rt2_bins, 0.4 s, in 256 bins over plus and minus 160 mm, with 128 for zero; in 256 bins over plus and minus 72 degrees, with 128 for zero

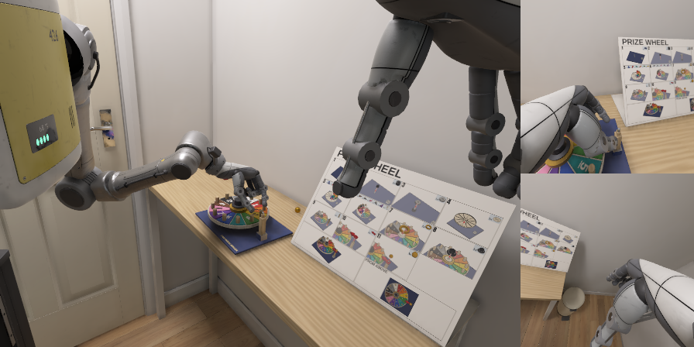R 514 -334 438, 0 0 -100, 100 0 0, 104, tips 9 -10 133, 25 112 135, 7 113 135, -11 113 131. L 496 246 108, 37 -47 -80, -83 -55 -6, 16, tips 15 -28 134, 16 -74 135, 7 -47 80, -11 -44 71. Base. Camera 359 -525 519, 17 91 -38, 99 -16 5

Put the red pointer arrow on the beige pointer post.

0 128 128 128 128 128 128 0 128 128 128 128 128 128 128 128 128 128 128 128 128 128 128 128 128 128 88 123 157 127 128 100 128 128 128 128 128 128 128 128 128 128
